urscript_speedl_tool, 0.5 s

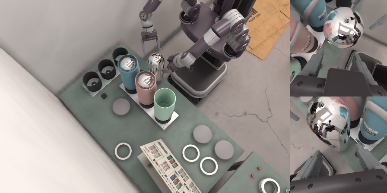R -9 1319 801, 14 78 -61, -98 3 -19, 83. L 83 1294 676, -44 86 27, 52 0 86, 72. Base. Camera 1574, -4 94 35, 100 4 0

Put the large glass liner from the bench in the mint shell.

speedl(in_tool([0.027, 0.042, -0.007, 0.25, -0.15, -0.44]), a=5) # right
rq_move(58) # right
speedl(in_tool([0.007, -0.003, 0.022, -0.01, -0.02, 0.04]), a=5) # left
rq_move(60) # left
set_base([0.000, 0.000, 0.000])
